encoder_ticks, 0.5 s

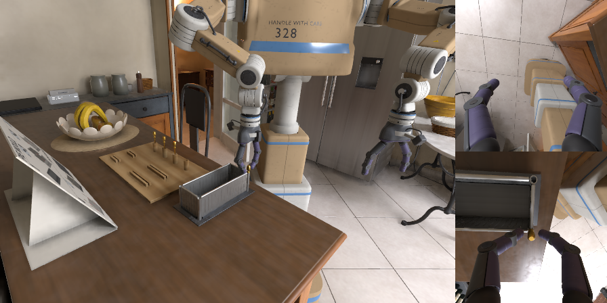R joints 75 24 -115 98 -60 -17 29, 318 -197 95, -1 2 -100, -68 73 2, 24, tips 0 -21 146, 0 20 147. L joints 81 20 -111 82 -64 -6 -110, 398 204 131, 0 0 -100, 13 -99 0, 113, tips 0 65 146, 0 -65 147. Torso joints 698. Base. Camera 1036 -315 481, -91 6 -42, 6 100 3
2902,2325,745,3164,1368,1853,2376,24,0,-21,146,0,20,147,2967,2277,780,2982,1317,1983,798,113,0,65,146,0,-65,147,698,0,0,2048

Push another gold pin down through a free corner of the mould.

2932,2346,759,3211,1336,1863,2403,33,0,-26,146,0,25,147,2967,2278,780,2982,1317,1983,798,113,0,65,146,0,-64,147,698,0,0,2048
